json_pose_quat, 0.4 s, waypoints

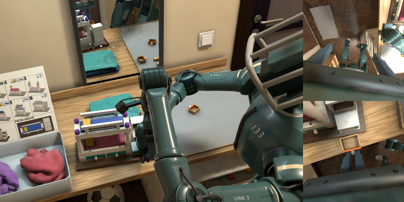R 464 -134 78, 6 -24 -97, -95 -30 1, 10. L 406 95 435, 0 0 -100, 0 -100 0, 110. Base. Camera 337 821 1205, 8 -75 -65, -100 -9 -1
{"right": {"position": [0.464, -0.134, 0.078], "rotation": [0.079, 0.799, -0.588, 0.098], "gripper": 0.010}, "left": {"position": [0.406, 0.095, 0.435], "rotation": [0.000, -1.000, 0.000, 0.000], "gripper": 0.110}, "base": [0.000, 0.000, 0.000]}

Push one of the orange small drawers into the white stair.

{"right": {"position": [0.468, -0.144, 0.049], "rotation": [0.076, 0.790, -0.601, 0.098], "gripper": 0.000}}
